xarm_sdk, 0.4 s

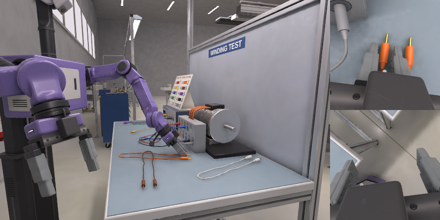R 471 -475 166, 33 -10 -94, -30 -95 0, 94. L 670 62 19, 64 2 -77, 4 -100 0, 22. Base. Camera 708 -796 351, -14 98 -14, 99 14 -1
right.set_servo_cartesian([471.4, -475.4, 166.1, -179.9, -20.0, -17.3])
right.set_gripper_position(850)
left.set_servo_cartesian([669.5, 62.2, 19.3, 179.8, -39.9, 2.3])
left.set_gripper_position(200)
base.move(0.0, 0.0, 0.0)

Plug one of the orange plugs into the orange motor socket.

right.set_servo_cartesian([471.4, -475.3, 166.2, -179.9, -20.0, -17.3])
left.set_servo_cartesian([667.6, 63.0, 23.0, 179.7, -40.0, 2.4])
left.set_gripper_position(2)
